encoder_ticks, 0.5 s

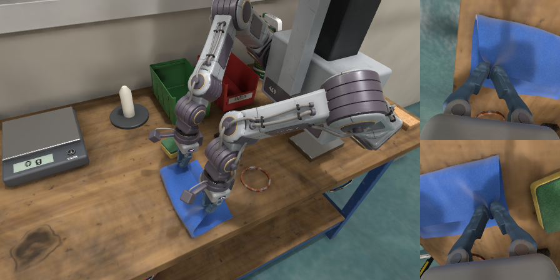R joints 135 -15 31 91 20 -35 19, 424 -19 60, 14 0 -99, 0 -100 0, 3. L joints 133 13 36 104 40 -24 -5, 423 145 61, 14 0 -99, 0 -100 0, 2. Torso joints 481. Base. Camera 628 479 668, -36 -62 -69, -89 46 5
3586,1878,2402,3079,2271,1648,2261,3,3562,2192,2457,3226,2501,1776,1994,2,481,0,0,2048

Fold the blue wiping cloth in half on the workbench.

3616,1887,2446,3211,2278,1740,2316,4,3576,2222,2468,3363,2497,1863,2058,1,481,0,0,2048
